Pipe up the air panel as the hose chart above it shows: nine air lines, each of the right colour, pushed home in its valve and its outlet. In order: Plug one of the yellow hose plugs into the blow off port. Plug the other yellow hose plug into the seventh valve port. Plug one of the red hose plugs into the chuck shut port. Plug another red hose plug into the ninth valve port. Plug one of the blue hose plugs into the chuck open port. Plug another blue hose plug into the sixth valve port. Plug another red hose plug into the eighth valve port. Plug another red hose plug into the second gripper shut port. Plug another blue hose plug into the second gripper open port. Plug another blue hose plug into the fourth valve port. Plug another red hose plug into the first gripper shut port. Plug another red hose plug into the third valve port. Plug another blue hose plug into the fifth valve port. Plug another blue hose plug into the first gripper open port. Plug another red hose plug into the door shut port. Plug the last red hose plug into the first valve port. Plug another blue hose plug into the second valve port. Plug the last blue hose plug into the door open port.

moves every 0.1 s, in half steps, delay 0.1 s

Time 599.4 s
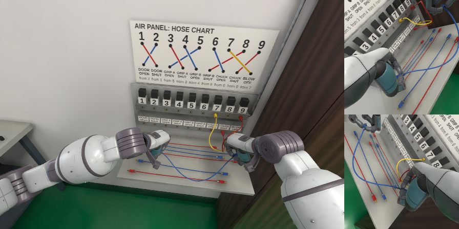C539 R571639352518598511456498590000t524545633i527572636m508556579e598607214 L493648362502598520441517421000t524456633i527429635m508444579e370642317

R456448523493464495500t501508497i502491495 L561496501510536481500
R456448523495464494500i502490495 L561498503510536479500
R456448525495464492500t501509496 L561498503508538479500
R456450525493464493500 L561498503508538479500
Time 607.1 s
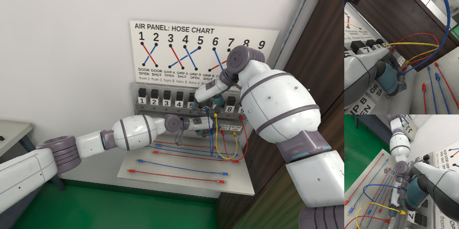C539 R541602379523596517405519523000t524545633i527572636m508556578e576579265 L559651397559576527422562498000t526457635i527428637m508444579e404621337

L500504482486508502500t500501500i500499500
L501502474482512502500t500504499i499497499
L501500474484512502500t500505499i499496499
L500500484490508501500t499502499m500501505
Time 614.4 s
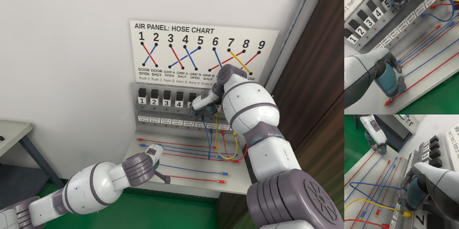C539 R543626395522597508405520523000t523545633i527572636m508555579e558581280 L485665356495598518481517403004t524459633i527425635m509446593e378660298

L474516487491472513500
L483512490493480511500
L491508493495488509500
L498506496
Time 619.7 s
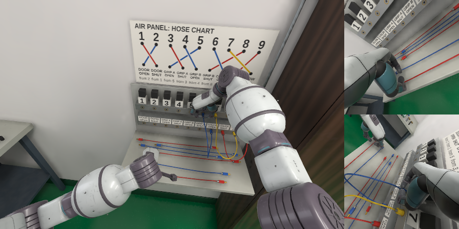C539 R544623399523594524404518523000t525545633i527572637m508555579e563585275 L479668353484598510499510401004t524459633i527425635m509446593e385662296

R500498502t500499500i500501500
R500500500
R498502498t500499500i500501500
R497504490496502500500t500499500i500501500
R498502484492502501500t500496500i499503500e504492500
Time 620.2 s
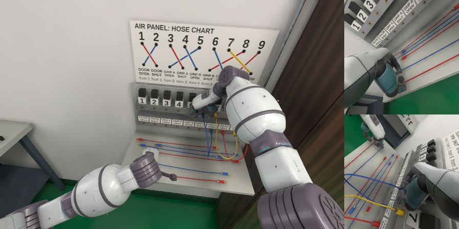C539 R544623399523594524404518523000t525544633i527573638m508555579e563585275 L479668353484598510499510401004t524459633i527425635m509446593e385662296

R498502480490502501500t500495500i499504500
R496500482490502501500t500497500i500504499m500499506
R497504488492502501500t499500500i500501498m500500507
R498500496496500500500m500500507
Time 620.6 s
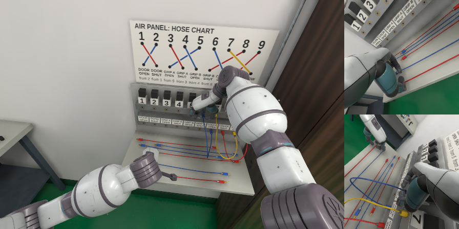C539 R543624395523596518405519523006t525540633i526577637m508555580e564584274 L479668353484598510499510401004t524459633i527425635m509446593e385662296

R500498500i500499499m500500507
Rm500500506
Rt500502500i501498500m500499506
Rt500504500i501495500m500500503
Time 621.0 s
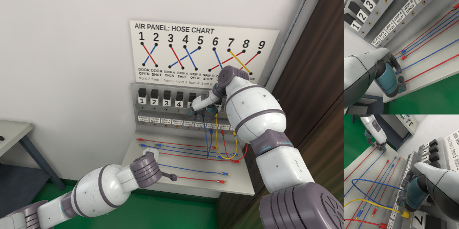C539 R543624394523596517405519523005t524541633i526576636m509555590e564584274 L479668353484598510499510401004t524459633i527425635m509446593e385662296

Rt500504500i501495500
Rt499504500i500495500
Rt499503500i500495500
Rt500503500i500495500
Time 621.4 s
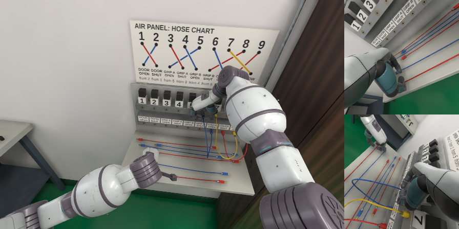C539 R543624394523596517405519523000t524545633i527571636m509554593e564584274 L479668353484598510499510401004t524459633i527425635m509446593e385662296

R498500502t500504500i500495500
R499500508t500504500
R501500512t500504500i501495499
R502498516t500500499i500498499
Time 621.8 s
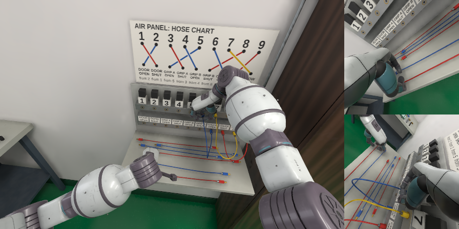C539 R543624395523596517405519523000t524548634i527567636m509554593e563584275 L479668353484598510499510401004t524459633i527425635m509446593e385662296

R502500520t500504498i501495497m500500499
R503500524t500507496i502493495m500499496
R503500526t499506497i501495497
Rt499505498i501496498m500500496
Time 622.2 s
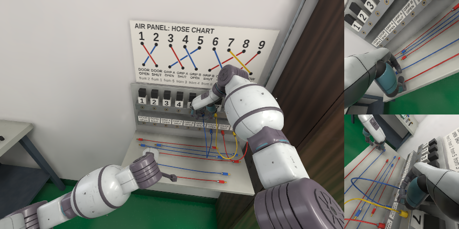C539 R543624396523596517404519523000t526547634i528565636m509554591e561583277 L479667352484598510498510401004t524459633i527425635m509446593e385662296

Ri500496498m500500497
R502500516500500500500i500495498m500500497
Rt498506497i500495497m500500497
Rt499507497i501494497m500500497
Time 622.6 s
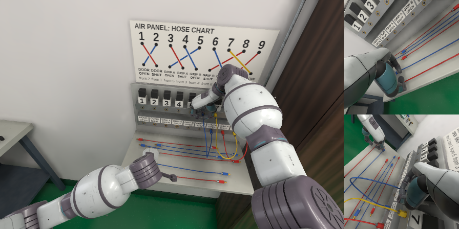C539 R543624397523596517404519523000t526547633i528565636m509554586e560582278 L479667352484598510499510401004t524459633i527425635m509446593e385662296

Rt499508497m500501497
Rm500501497
Rt499509496i501493496m500501497
hold
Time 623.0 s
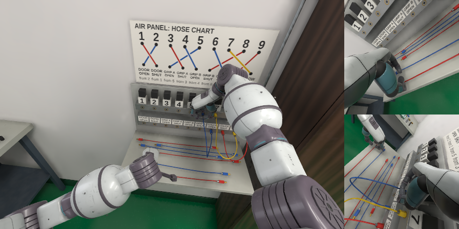C539 R543624397523596517404519523000t526547633i529565636m509555583e560582278 L479667352484598510499510401004t524459633i527425635m509446593e385662296

Rt499510495i501492495m500501498
R502500516t499508496i501494496m500500499 Lt500503500i500496500
R502500514t498500498i499503498m500499504 Lt500506500i499494500
R501500510t498491500i499513500m500498510
